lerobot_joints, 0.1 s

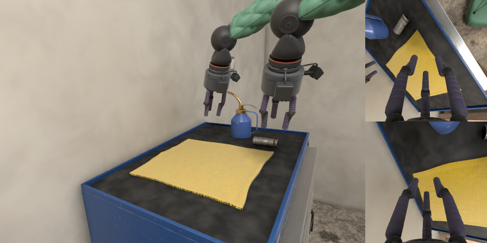R joints 32 34 6 71 -41 49 -69, 549 -625 129, 7 -33 -94, -84 50 -24, 38. L joints -45 70 0 60 9 55 73, 462 -383 140, -14 -37 -92, -54 80 -24, 44. Torso joints 344. Camera 793 110 289, -18 -95 -24, -98 20 -6
{"right_j1.pos": 32.3, "right_j2.pos": 33.6, "right_j3.pos": 6.1, "right_j4.pos": 71.3, "right_j5.pos": -40.8, "right_j6.pos": 49.4, "right_j7.pos": -68.9, "right_grip.pos": 37, "left_j1.pos": -45.3, "left_j2.pos": 69.5, "left_j3.pos": 0.0, "left_j4.pos": 59.7, "left_j5.pos": 8.6, "left_j6.pos": 55.2, "left_j7.pos": 73.2, "left_grip.pos": 43, "t1.pos": 343.9}

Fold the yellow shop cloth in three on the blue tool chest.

{"right_j1.pos": 33.9, "right_j2.pos": 43.7, "right_j3.pos": 3.6, "right_j4.pos": 61.2, "right_j5.pos": -41.9, "right_j6.pos": 46.6, "right_j7.pos": -81.5, "right_grip.pos": 37, "left_j1.pos": -48.1, "left_j2.pos": 76.3, "left_j3.pos": 0.5, "left_j4.pos": 54.2, "left_j5.pos": 14.0, "left_j6.pos": 49.6, "left_j7.pos": 78.3, "left_grip.pos": 43, "t1.pos": 343.9}
